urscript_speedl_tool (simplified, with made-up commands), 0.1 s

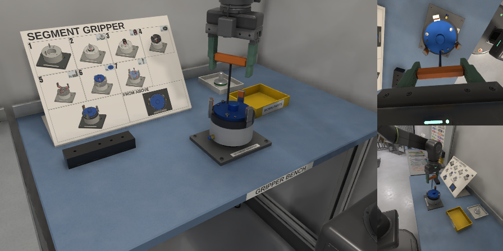R 97 238 662, 0 100 0, 84 0 -54, 79. Base. Camera 459, 1 51 86, 100 -1 0

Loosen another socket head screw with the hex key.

speedl(in_tool([-0.022, 0.024, 0.006, 0.00, -0.01, 2.05]), a=5)
rq_move(94)
set_base([0.000, 0.000, 0.00])
